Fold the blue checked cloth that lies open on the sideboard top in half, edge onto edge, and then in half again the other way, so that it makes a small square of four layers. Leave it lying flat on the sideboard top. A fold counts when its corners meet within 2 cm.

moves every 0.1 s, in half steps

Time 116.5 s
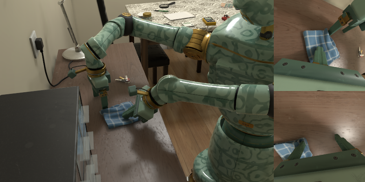C532 R457643458499600501458499591100e482590526 L481641437432567530514473595000e583597390

R495504508
R495502510
R493504511
R493504509
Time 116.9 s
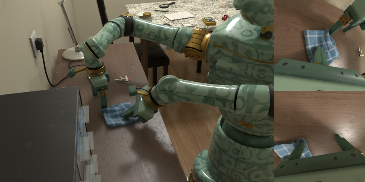C532 R456643459499600501457499590101e482591527 L481641437432567530514472595000e583597390

R493502509
R493504511
R493504511
R493502511
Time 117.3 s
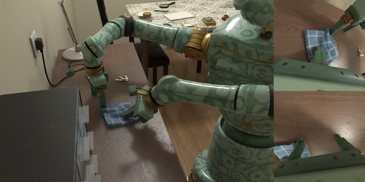C532 R455643461499600501457499590101e482591528 L481641437432567530514472595000e583597390

hold
hold
hold
hold
R498488502
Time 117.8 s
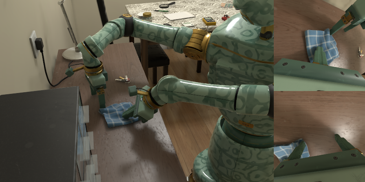C532 R454643461499600501458499591100e482592528 L481641437432567530514472595000e583597390

R500474504
R508464505
R521464509
R541474517502500500500
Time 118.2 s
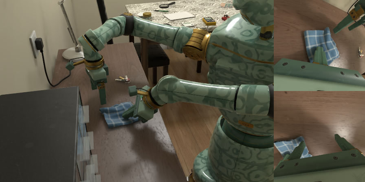C532 R456638462499600502458498591100e483590529 L481641437432567530514472595000e583597389

R562486528
R570492533
R566492532
R543496519
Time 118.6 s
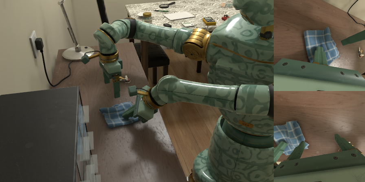C532 R470634469498600502458498591100e486599536 L481641437432567530514472595000e583597389

hold
hold
hold
R520500503 L500494500
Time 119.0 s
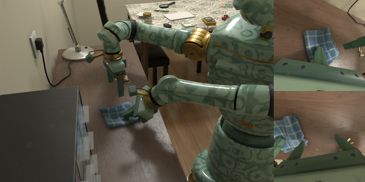C532 R472634470499600502458497591100e486600537 L481641437432567530514472595000e583597389

R538502503498502498500 L502484502
R544508505 L514480505
R540516505 L527482508
R526522504 L533492512
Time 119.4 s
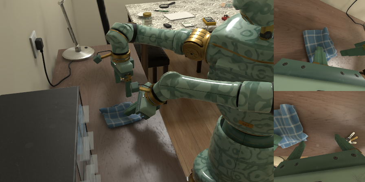C532 R480636470499600501458498591100e487604538 L484638438432567530514473595000e585594388

R512524503 L533502514
R504524502 L525512512
R502520500 L514516507
R500512500 L506512504
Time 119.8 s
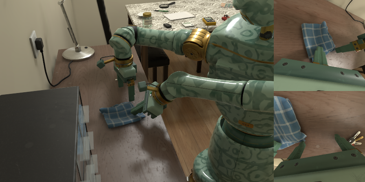C532 R481641471500600502458499591100e487607539 L489639440432567529514473595000e586592385

hold
hold
hold
R502500500 L502502502
R502504500 L502506502
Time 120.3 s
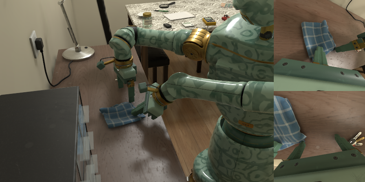C532 R481642471500600502458499591100e488607539 L489640440432567529514473595000e586592385

R502506502 L502508500
R500506502 L500508500
R500506500
L502506500
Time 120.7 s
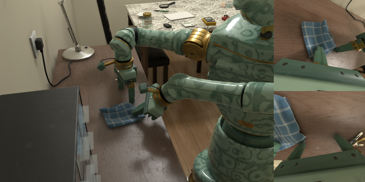C532 R481643471500600501458499591100e488608539 L489641440432567530514473595000e587593385

R500502500 L500504500
R500502500
L502504500
L502504496
